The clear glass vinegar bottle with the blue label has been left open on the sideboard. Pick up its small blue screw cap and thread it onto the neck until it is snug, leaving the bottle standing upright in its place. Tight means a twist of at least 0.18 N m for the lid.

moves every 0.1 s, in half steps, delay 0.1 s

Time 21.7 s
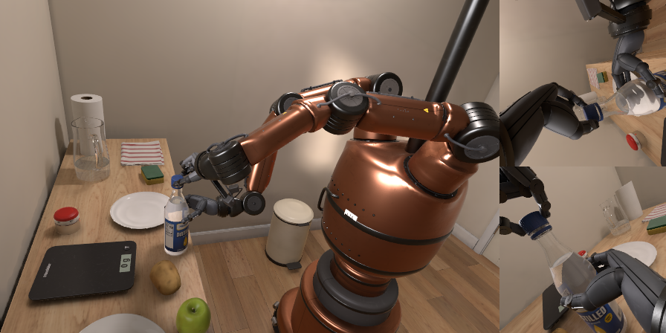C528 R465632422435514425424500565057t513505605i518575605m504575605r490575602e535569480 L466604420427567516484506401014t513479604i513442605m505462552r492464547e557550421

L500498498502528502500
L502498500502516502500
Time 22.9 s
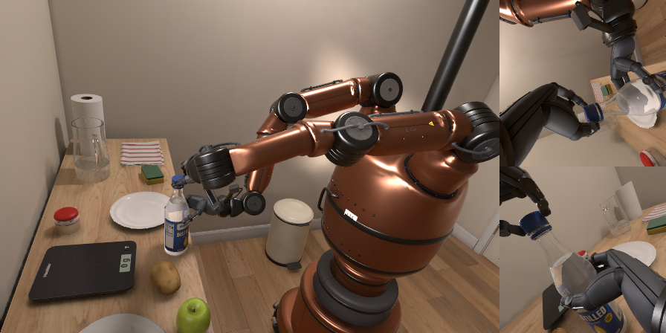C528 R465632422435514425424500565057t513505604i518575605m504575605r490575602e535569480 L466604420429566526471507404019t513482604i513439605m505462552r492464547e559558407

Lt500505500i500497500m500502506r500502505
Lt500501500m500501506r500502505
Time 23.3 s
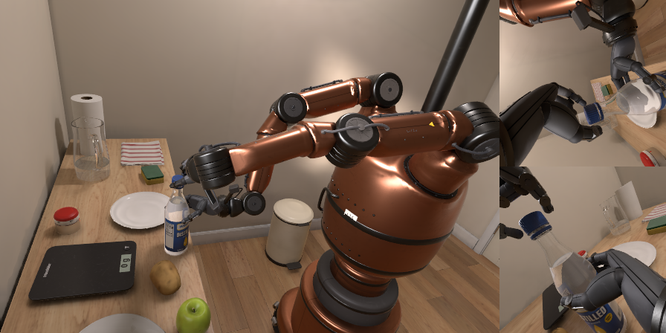C528 R465632422435514425424500566057t513505604i518575605m504575605r490575602e535569480 L466604420429566526471506404027t513488604i513434605m505464560r492467553e559558408

L502496508490496508500m500500502
L502496506492484506500
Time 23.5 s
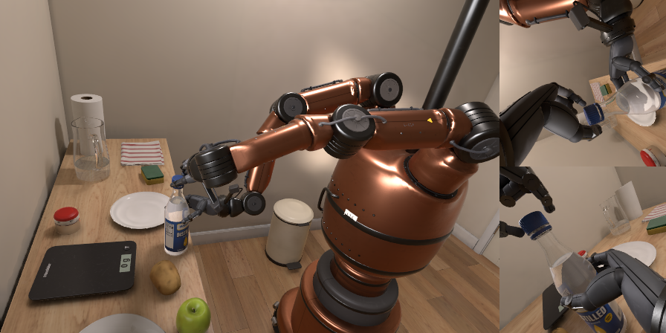C528 R465632422435514425424500565057t513505604i518575605m504575605r490575602e535569480 L466604421428565523471502404026t513487604i512434605m505463561r492467555e558556411

L500498504498470502500m500500501
L500500506500458500500e502460590
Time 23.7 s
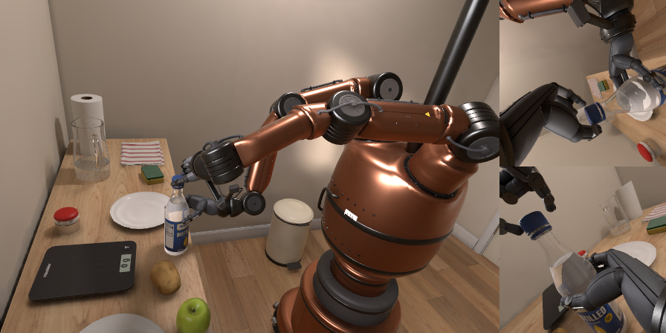C528 R465632422435514425424500565057t513505604i518575605m504575605r490575602e535569480 L466603421424564514483500402026t513487604i512434605m505464562r492467555e557548424

L500500508500446498500
L500500508498436498500
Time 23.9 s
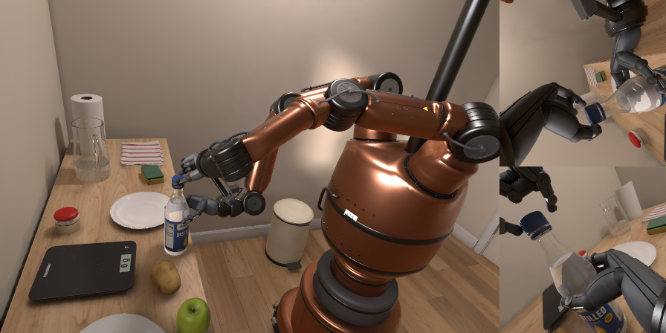C528 R465632422435514425424500565057t513505604i518575605m504575605r490575602e535569480 L466603422423564498503501400026t513487604i512434605m505463562r492467555e558544435

L498500508498432500500
L498500508500430500500e530480593
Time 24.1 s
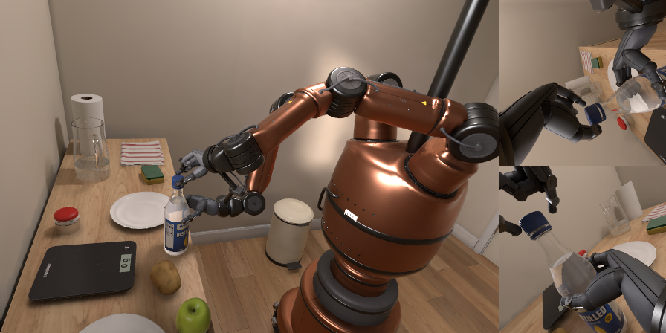C528 R465632422435514425424500565057t513505604i518575605m504575605r490575602e535569480 L466603422425564483522500402026t513487604i512434605m505463562r492467555e559541440

L496500508500428498500e530494585
L496500506500428498500e529496569
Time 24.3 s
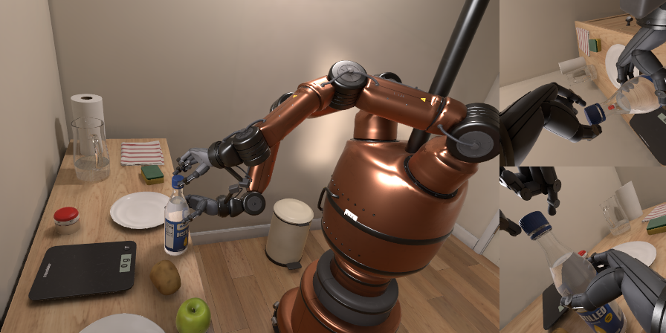C528 R465632422435514425424500565057t513505604i518575605m504575605r490575602e535569480 L466603422432564464547500412026t513487604i512434605m505463562r492467555e562539450

L496502506500430500500
L494500506500430500500
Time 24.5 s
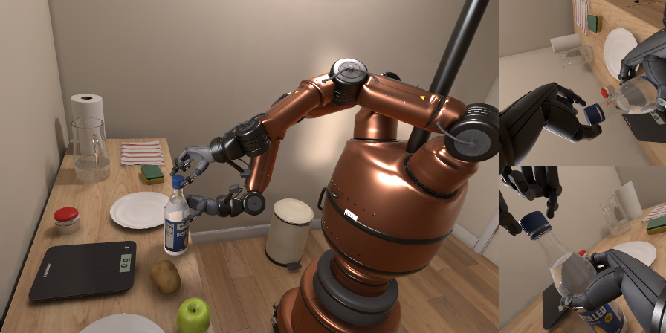C528 R465632422435514425424500565057t513505604i518575605m504575605r490575602e535569480 L466603422445565448569500427026t513487604i512434605m505463562r492467555e566538458

L490500506500430500500
L490498504498430500500
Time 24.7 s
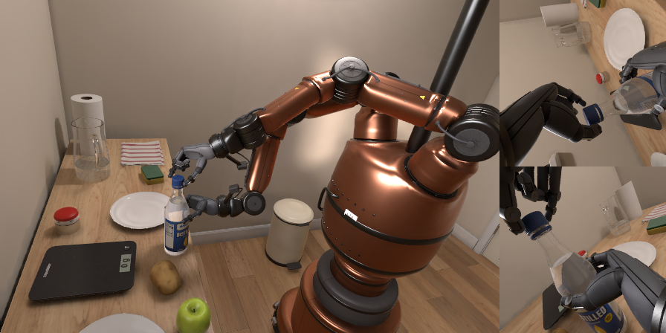C528 R465632422435514425424500565057t513505604i518575605m504575605r490575602e535569480 L465604422465565432589500454026t513487604i512434605m505463562r492467555e567537461

L492496500498434500500t499495500i500505500
L494494498500444502500
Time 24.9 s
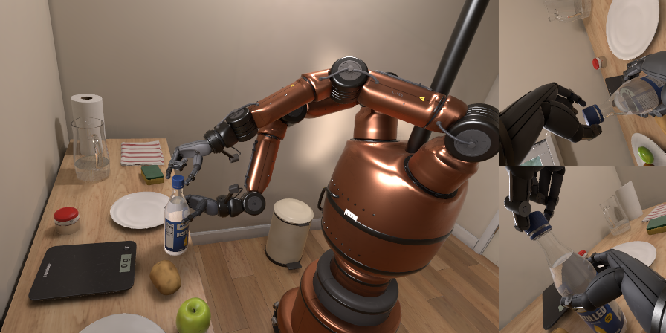C528 R465632422435514425424500565057t513505604i518575605m504575605r490575602e535569480 L465604422478564427596500472025t513487604i512434605m505463562r492467555e566537459

L496498498500456500500t500496500i500505500
L498500500500470500500t500501500i500505500
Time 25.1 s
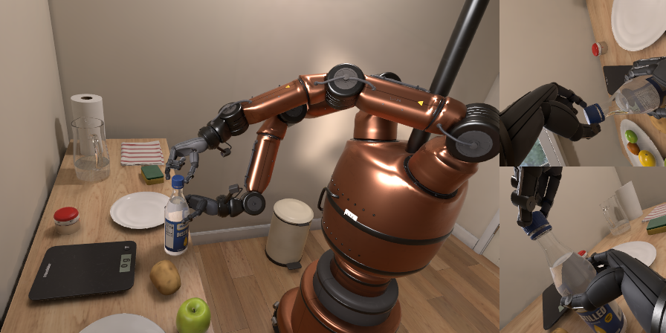C528 R465632422435514425424500565057t513505604i518575605m504575605r490575602e535569480 L465604422496565424600500495020t512484604i512438605m505463562r492467555e563543453

L500498498498480500500i500505500
Li500505500
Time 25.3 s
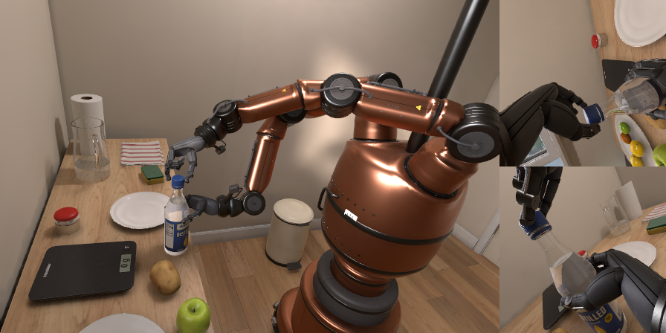C528 R465632422435514425424500565057t513505604i518575605m504575605r490575602e535569480 L465603422502564423600500503020t512485604i513441605m505463562r492467555e561548450

L500500500500504500500i500505500
L502498500500516500500t501496499i501503499
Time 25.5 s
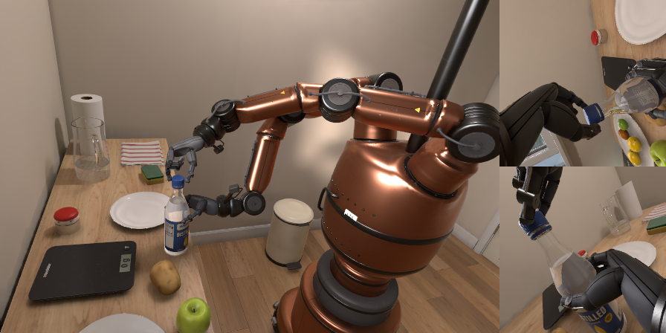C528 R465632422435514425424500565057t513505604i518575605m504575605r490575602e535569480 L465604422502564423600500503020t512485604i512442606m505463562r492467555e561549450

L504498500500528500500t501485497i502513496m500500498r500499499
L506500500500540500500t502472491i504525489m500500497r500500498
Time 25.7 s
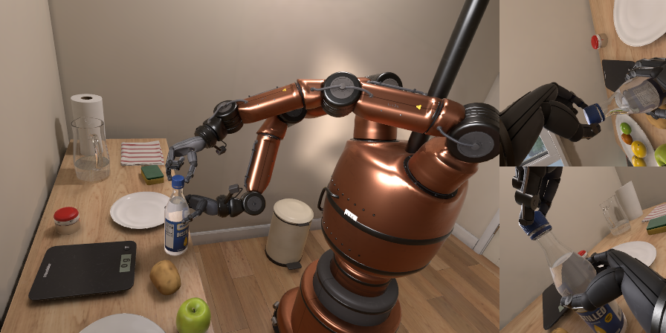C528 R465632422435514425424500565057t513505604i518575605m504575605r490575602e535569480 L465603422496564423600500495018t513484604i513443605m505463562r492467555e562545452

L506500500500550500500t504463485i507534481r500500497
L508502500500558500500m500500497
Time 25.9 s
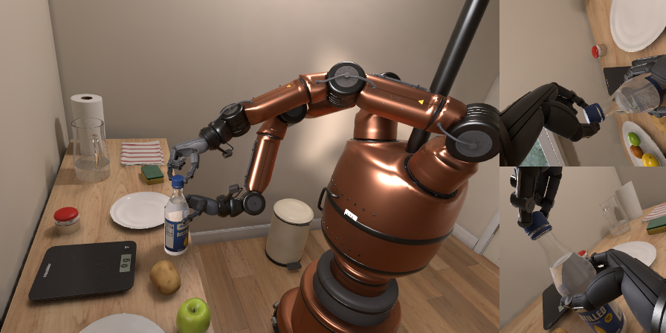C528 R465632422435514425424500565057t513505604i518575605m504575605r490575602e535569480 L465603422480564426596500474015t513482604i516445605m505463560r492466553e565538458

L510502500500564500500t504464485r500500498
L508500498500564500500i506533483m500500497r500500498
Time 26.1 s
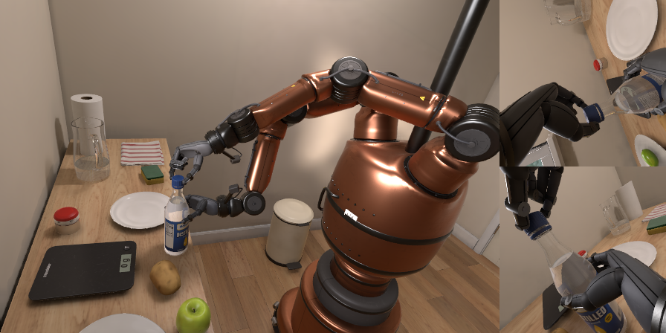C528 R465632422435514425424500565057t513505604i518575605m504575605r490575602e535569480 L465604422467564430590500457015t513482604i513445604m505463559r492466552e567537460

L508500496500564500500r500500498
L506500496502566500500
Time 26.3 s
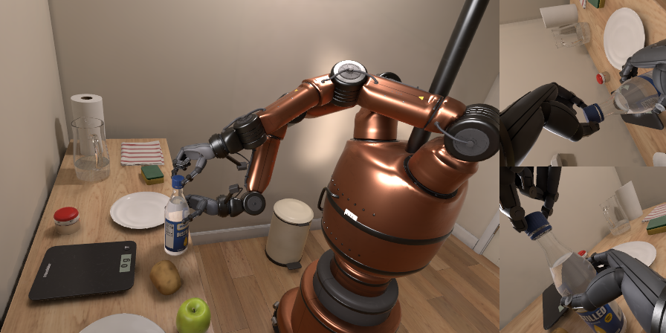C528 R465632422435514425424500565057t513505604i518575605m504575605r490575602e535569480 L466604422448564443573499432015t512481604i513445605m505463557r492466551e567541463

L506498496502566500500i507534482m500500498r500500498
L506498494500564500500
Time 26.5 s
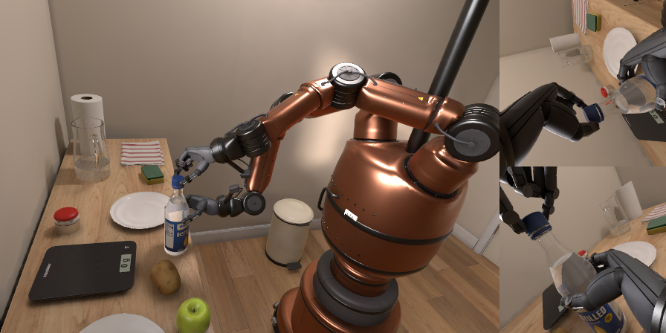C528 R465632422435514425424500565057t513505604i518575605m504575605r490575602e535569480 L466604422438564454559500420015t512481604i513445605m505463556r492466550e566541460

L504498494500564502500
L502498494502566500500m500499498r500499499
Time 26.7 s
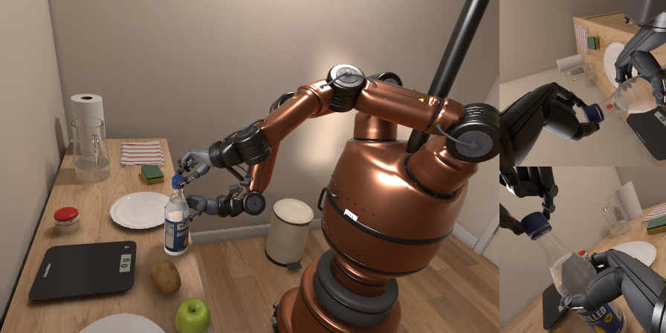C528 R465632422435514425424500565057t513505604i518575605m504575605r490575602e535569480 L466604422429564470538499408015t513482604i513445605m505463555r492466549e563541454

L502498492502566500500
L502498492502564500500
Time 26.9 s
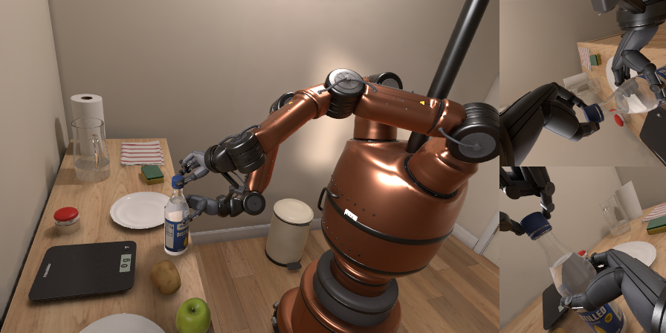C528 R465632422435514425424500565057t513505604i518575605m504575605r490575602e535569480 L466604421424564494508500400015t513482604i513445605m505462553r492466548e559544439

L500498494500560500500r500499499
L500498494500548500500
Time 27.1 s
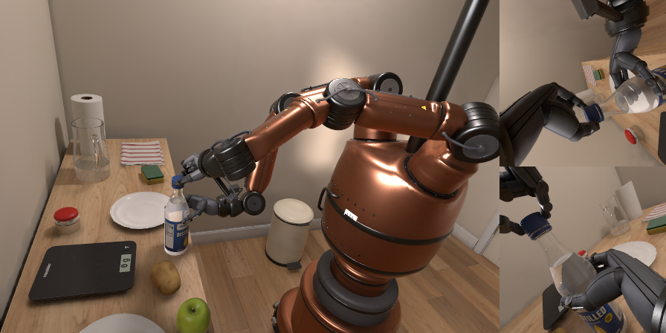C528 R465632422435514425424500565057t513505604i518575605m504575605r490575602e535569480 L466604421425565511485499401015t513482604i513445605m505462553r492465548e557549427

L502498496502532502500t502477493i504522491
L502496498502514502500t500496499i500504499r500501501
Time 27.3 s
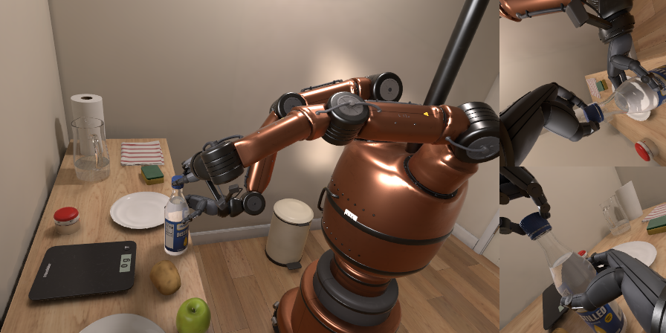C528 R465632422435514425424500565057t513505604i518575605m504575605r490575602e535569480 L466604421426565519474499403015t513482604i513445605m505462553r492465547e557551421

Lt500502500i500498500
L502498502500500500500t500504500i499497500
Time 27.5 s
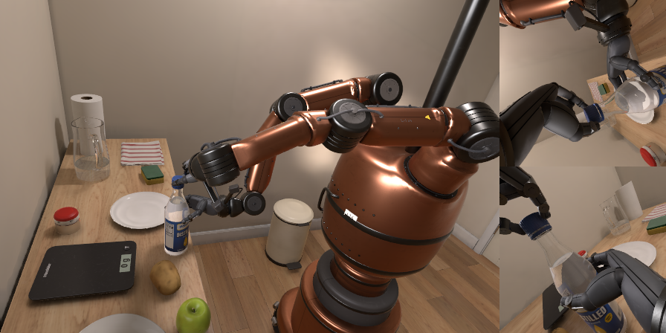C528 R465632422435514425424500565057t513505604i518575605m504575605r490575602e535569480 L466604421427564522471500404017t513483604i513444605m505462553r492465548e558554416

Lt500507500i500493500m500500501r500500501
L500498500t500506500i500491500m500501505r500500504
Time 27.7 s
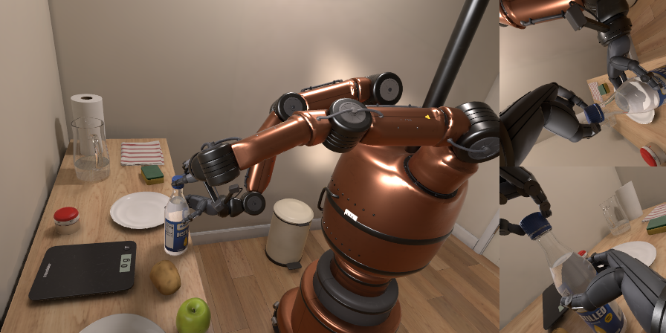C528 R465632422435514425424500565057t513505604i518575605m504575605r490575602e535569480 L466604421427564522471500404021t513485604i513442605m505462553r492466548e558554416

Rt503541489m499486498 Lt500503500i500494500m500500505r500501505
Lt500499500m500500505r500501505
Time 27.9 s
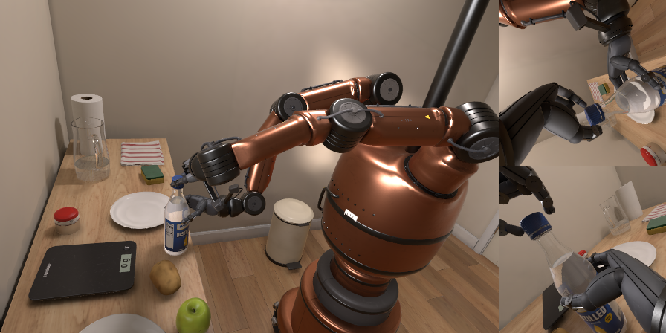C528 R465632422435514425424500565057t513505604i518575605m504575605r490575602e535569480 L466604421427564522471500404028t513489604i513435605m505463557r492466552e558554416

Lm500500505r500500503
hold
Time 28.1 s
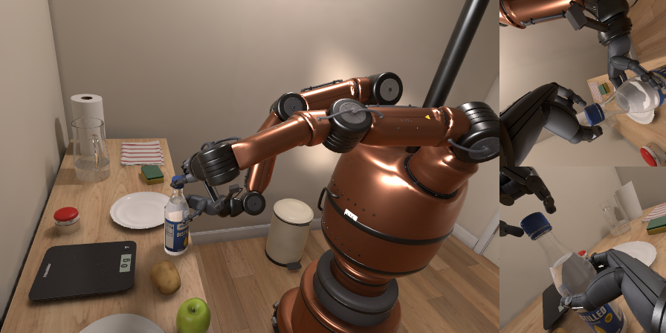C528 R465632422435514425424500565057t513505604i517575605m503575605r490575602e535569480 L466604421427564522471500404027t513489604i513435605m505463559r492467554e558554416

L500498500500496500500r500500501
L500498502500484500500
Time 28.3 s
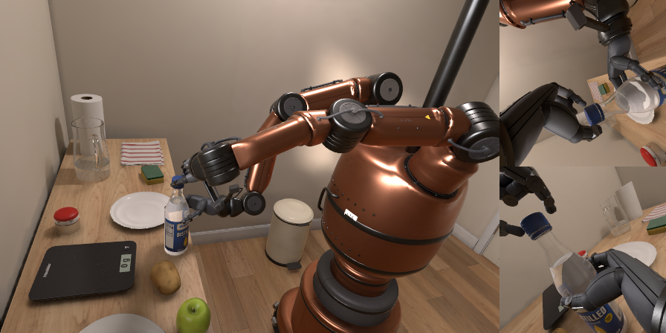C528 R465632422435514425424500565057t513505604i517575605m503575605r490575602e535569480 L466604421427564522472500404026t513488604i513435605m505463562r492466555e558554416

L500498506500470500500
L500498508500454500500e503462602
